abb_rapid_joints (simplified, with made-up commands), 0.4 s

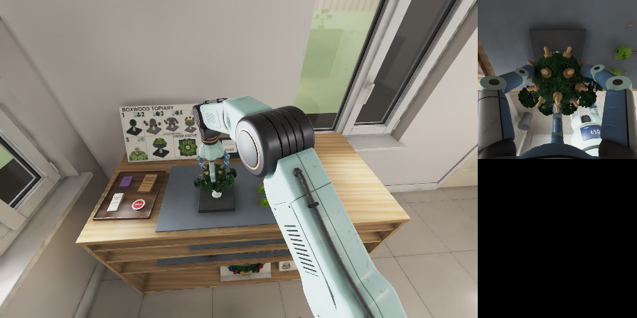R joints -8 41 66 -1 65 144, 603 88 968, 0 0 -100, -71 -70 0, 83, tips 0 -49 147, 42 24 147, -43 25 147. Torso joints 269. Base. Head -20 42. Camera 51 181 1526, 70 -25 -67, -34 -94 0
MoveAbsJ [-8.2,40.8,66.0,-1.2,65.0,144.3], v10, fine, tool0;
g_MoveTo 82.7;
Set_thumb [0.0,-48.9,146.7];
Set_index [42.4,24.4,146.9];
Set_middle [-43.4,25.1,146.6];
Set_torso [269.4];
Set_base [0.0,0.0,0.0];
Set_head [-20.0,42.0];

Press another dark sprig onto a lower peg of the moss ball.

MoveAbsJ [-8.2,40.9,66.0,-1.2,65.0,144.0], v10, fine, tool0;
g_MoveTo 62.4;
Set_thumb [0.0,-15.8,137.5];
Set_index [1.1,0.9,129.9];
Set_middle [-1.8,0.8,130.4];
Set_base [-0.1,-0.1,0.0];
Set_head [-19.8,42.1];
